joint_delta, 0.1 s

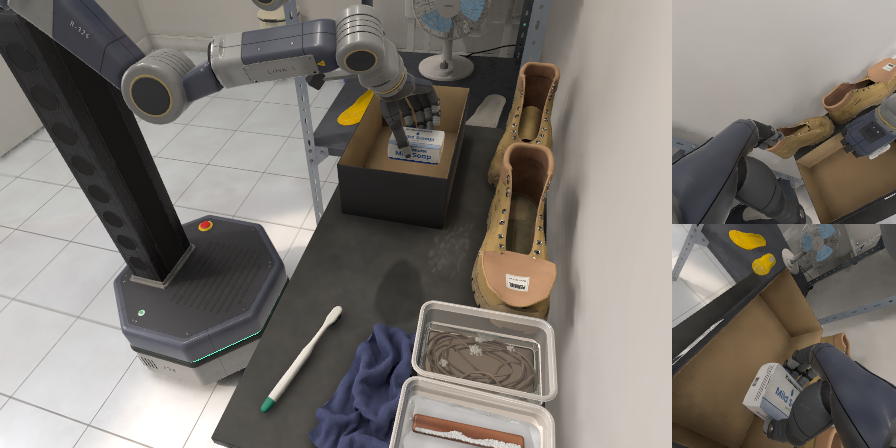R joints -6 51 -12 46 36 -71 -84, 648 -23 129, 34 -11 -94, 4 99 -10, 56, tips 14 9 124, 21 80 126, 4 81 126, -12 81 122, -27 76 109. L joints -9 60 -4 87 -4 -111 9, 586 117 381, 0 0 -100, -100 0 0, 96, tips 15 12 123, 21 -106 124, 4 -106 125, -13 -107 122, -28 -104 102. Torso joints 573. Camera 772 -705 592, -28 67 -69, 95 31 -8

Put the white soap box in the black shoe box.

R499490509421518573438485t501527496i499485498m500492499r500497500l500500500 L500499500501500500500500
